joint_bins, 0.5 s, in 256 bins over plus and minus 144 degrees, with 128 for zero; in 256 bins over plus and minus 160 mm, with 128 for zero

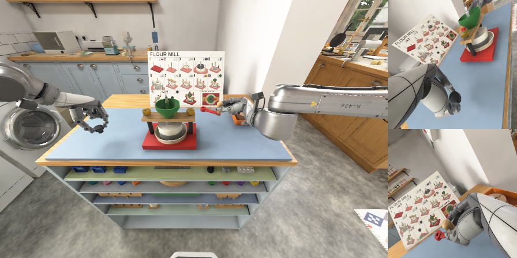R joints 82 74 -70 131 -154 54 -19, 619 -106 113, 48 81 -34, 86 -51 0, 16, tips 15 31 134, 26 63 136, 7 64 135, -12 46 60. L joints 126 105 -120 129 107 -46 1, 517 367 81, 0 0 -100, -77 64 0, 15, tips 15 -27 134, 17 -69 135, 7 -49 68, -11 -46 60. Torso joints 553. Camera 140 2 382, 77 1 -63, 2 -100 0

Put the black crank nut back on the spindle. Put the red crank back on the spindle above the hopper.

134 131 128 124 140 119 119 4 128 128 128 128 128 128 128 128 128 128 128 128 130 127 132 126 132 124 129 1 128 128 127 128 128 128 128 128 128 128 128 128 129
